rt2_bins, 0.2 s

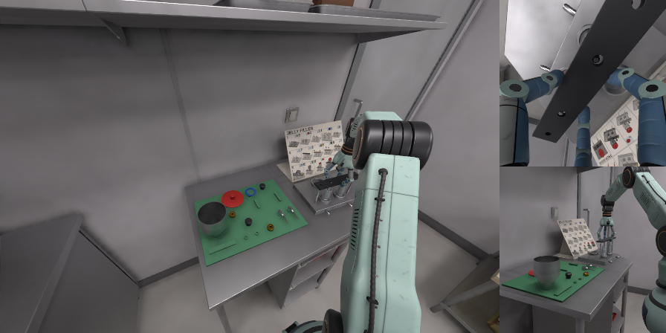R 358 -475 153, 0 0 -100, 99 -17 0, 57, tips 0 -33 148, 32 21 147, -32 21 148. Base. Camera 48 167 665, 70 -39 -60, -49 -87 0

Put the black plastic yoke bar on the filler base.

0 127 128 125 128 128 128 179 128 128 128 128 128 128 128 128 128 128 128 128
